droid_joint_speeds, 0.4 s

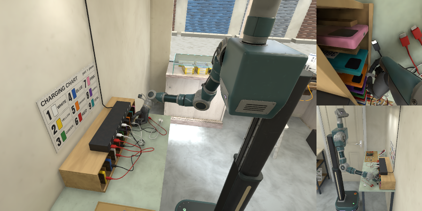R joints 7 21 11 71 68 -73 100, 532 -241 50, 58 81 -8, -11 -2 -99, 0, tips 15 39 106, 19 61 109, 6 45 62, -11 43 56, -22 42 51. Torso joints 905. Base. Camera 286 589 731, 8 -84 -54, -99 -12 3

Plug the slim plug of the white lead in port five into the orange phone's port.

[0.08, 0.01, 0.02, -0.15, 0.10, -0.13, 0.02, 1.00, 0.000, 0.000, 0.000, 0.000, 0.000, 0.000, 0.000, 0.000, 0.000, 0.000, 0.000, 0.000, 0.000, 0.000, 0.000, 0.000, 0.000, 0.000, 0.000]
